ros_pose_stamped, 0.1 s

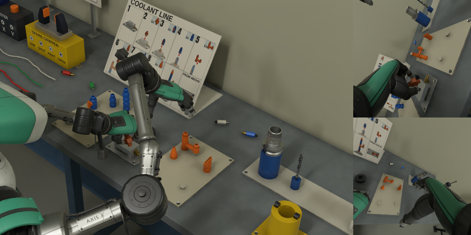R 558 -6 277, 0 0 -100, 100 0 0, 96, tips 15 -12 123, 21 106 124, 4 106 125, -13 107 122, -28 104 102. L 516 144 95, 27 38 -88, -96 20 -21, 13, tips 15 -28 124, 16 -65 125, 7 -45 62, -10 -43 56, -22 -42 51. Camera -70 -1083 1249, 41 67 -62, 86 -50 3
right_pose: {position: {x: 0.5577, y: -0.0061, z: 0.2773}, orientation: {x: -0.707, y: -0.707, z: 0.000, w: 0.000}}
right_gripper: {position: 0.0960}
right_thumb: {thumb_x: 0.0149, thumb_y: -0.0120, thumb_z: 0.1231}
right_index: {index_x: 0.0211, index_y: 0.1056, index_z: 0.1242}
right_middle: {middle_x: 0.0039, middle_y: 0.1063, middle_z: 0.1253}
right_ring: {ring_x: -0.0126, ring_y: 0.1067, ring_z: 0.1216}
right_little: {little_x: -0.0282, little_y: 0.1043, little_z: 0.1022}
left_pose: {position: {x: 0.5158, y: 0.1440, z: 0.0948}, orientation: {x: -0.631, y: 0.738, z: 0.058, w: 0.234}}
left_gripper: {position: 0.0127}
left_thumb: {thumb_x: 0.0151, thumb_y: -0.0275, thumb_z: 0.1240}
left_index: {index_x: 0.0155, index_y: -0.0650, index_z: 0.1250}
left_middle: {middle_x: 0.0068, middle_y: -0.0453, middle_z: 0.0624}
left_ring: {ring_x: -0.0101, ring_y: -0.0431, ring_z: 0.0555}
left_little: {little_x: -0.0219, little_y: -0.0417, little_z: 0.0507}

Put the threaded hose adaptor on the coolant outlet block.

right_pose: {position: {x: 0.5576, y: -0.0060, z: 0.2774}, orientation: {x: -0.707, y: -0.707, z: 0.000, w: 0.000}}
left_pose: {position: {x: 0.5184, y: 0.1542, z: 0.0927}, orientation: {x: -0.584, y: 0.758, z: 0.086, w: 0.277}}
left_gripper: {position: 0.0000}
left_thumb: {thumb_x: 0.0161, thumb_y: -0.0364, thumb_z: 0.1220}
left_index: {index_x: 0.0165, index_y: -0.0576, index_z: 0.1231}
left_middle: {middle_x: 0.0068, middle_y: -0.0453, middle_z: 0.0623}
left_ring: {ring_x: -0.0102, ring_y: -0.0434, ring_z: 0.0553}
left_little: {little_x: -0.0215, little_y: -0.0417, little_z: 0.0507}
